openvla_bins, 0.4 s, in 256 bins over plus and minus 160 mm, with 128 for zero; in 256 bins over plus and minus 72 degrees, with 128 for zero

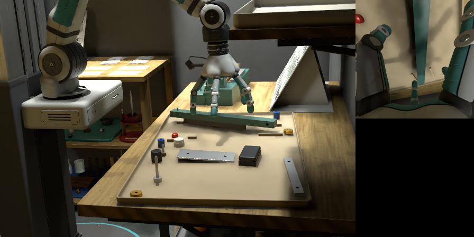R 127 -33 1376, 11 96 27, 99 -11 0, 150, tips 0 -83 147, 113 -37 129, 49 67 147, -49 67 146, -113 -36 129. Base. Camera 438, -6 -96 -29

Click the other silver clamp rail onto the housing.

130 138 90 131 163 133 243 128 128 128 128 128 128 128 128 128 128 128 128 128 128 128 128 128 128
